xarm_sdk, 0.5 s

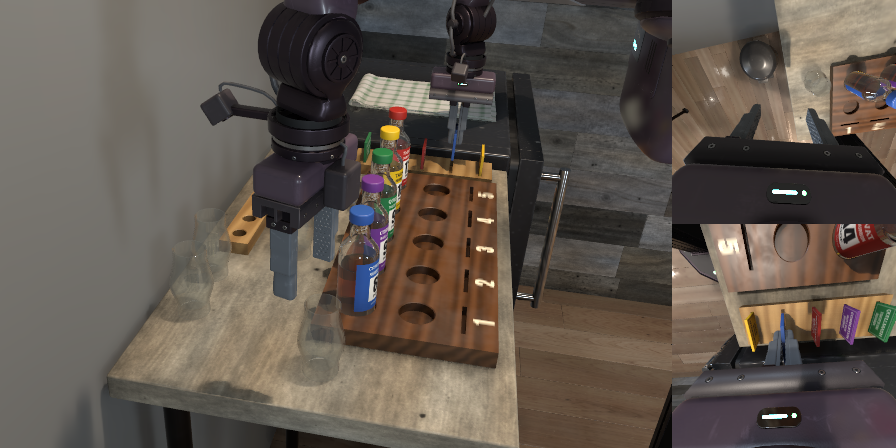R 348 -321 942, 0 0 -100, 100 0 0, 4. L 473 352 1057, 0 0 -100, -27 -96 0, 66. Base. Camera 351 894 1414, 15 -86 -49, -98 -19 4
right.set_servo_cartesian([347.9, -321.1, 941.9, 179.9, -0.1, 90.3])
right.set_gripper_position(29)
left.set_servo_cartesian([473.4, 351.8, 1056.7, 179.9, -0.1, -15.5])
left.set_gripper_position(507)
base.move(0.0, 0.0, 0.0)

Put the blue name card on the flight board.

right.set_servo_cartesian([339.5, -263.9, 958.0, 180.0, -0.1, 90.3])
right.set_gripper_position(3)
left.set_servo_cartesian([473.5, 351.8, 1056.7, 179.9, -0.1, -15.5])
